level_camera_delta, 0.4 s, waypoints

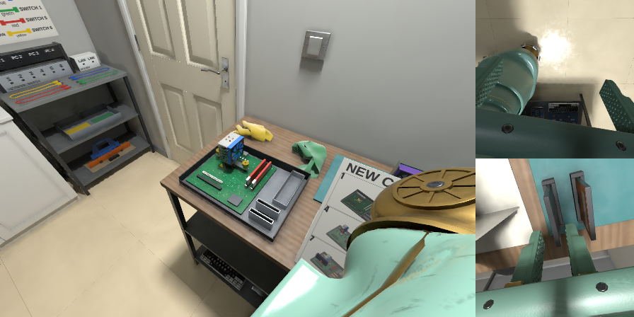R 574 422 211, 0 100 0, 58 0 82, 26. L -495 348 -307, -1 100 0, -66 -1 75, 110. Base. Head -41 43. Camera 566, 0 68 73, 100 0 0

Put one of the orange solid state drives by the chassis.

R498510499500500500497 L500500500 B500500500
